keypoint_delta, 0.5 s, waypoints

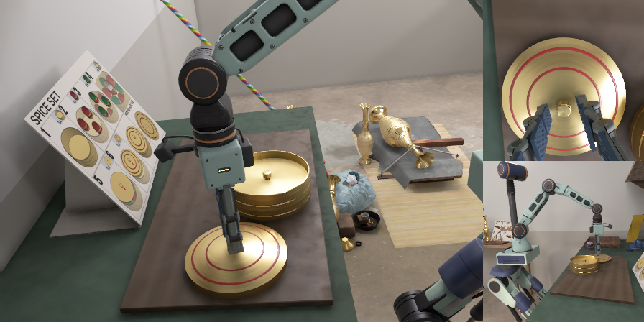R -78 494 618, 0 100 0, -21 0 98, 36. Camera 567, -6 50 86, 99 12 0

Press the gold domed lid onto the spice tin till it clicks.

R501511500492499534506499465
